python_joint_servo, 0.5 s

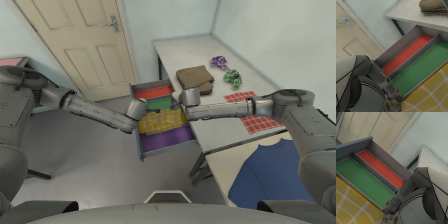R joints 61 42 -87 109 21 -59 81, 632 -42 884, 7 3 -100, 93 36 8, 0, tips 17 40 135, 24 53 135, 7 59 136, -11 51 131. L joints 72 48 -107 122 20 -79 122, 584 135 884, 8 3 -100, -98 -17 -9, 0, tips 18 -45 134, 27 -56 136, 6 -54 135, -11 -51 132. Torso joints 777. Base. Head 0 52. Camera 132 0 1469, 62 0 -79, 0 -100 0
right.servo_j([1.061, 0.735, -1.513, 1.907, 0.360, -1.033, 1.410])
right.gripper.move(0.000)
right.move_thumb(0.017, 0.040, 0.135)
right.move_index(0.024, 0.053, 0.135)
right.move_middle(0.007, 0.059, 0.136)
right.move_ring(-0.011, 0.051, 0.131)
left.servo_j([1.260, 0.844, -1.868, 2.131, 0.342, -1.376, 2.127])
left.gripper.move(0.000)
left.move_thumb(0.018, -0.045, 0.134)
left.move_index(0.027, -0.056, 0.136)
left.move_middle(0.006, -0.054, 0.135)
left.move_ring(-0.011, -0.051, 0.132)
torso.move(0.777)
base.move(0.000, 0.000, 0.000)
head.move(-0.002, 0.900)

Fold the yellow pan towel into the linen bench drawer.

right.servo_j([1.084, 0.675, -1.529, 1.754, 0.401, -0.949, 1.373])
right.move_thumb(0.021, 0.074, 0.119)
right.move_index(0.020, 0.035, 0.126)
right.move_middle(0.006, 0.047, 0.130)
left.servo_j([1.245, 0.835, -1.860, 2.005, 0.353, -1.260, 2.074])
left.move_thumb(0.021, -0.075, 0.119)
left.move_index(0.021, -0.036, 0.127)
left.move_middle(0.006, -0.044, 0.130)
torso.move(0.779)
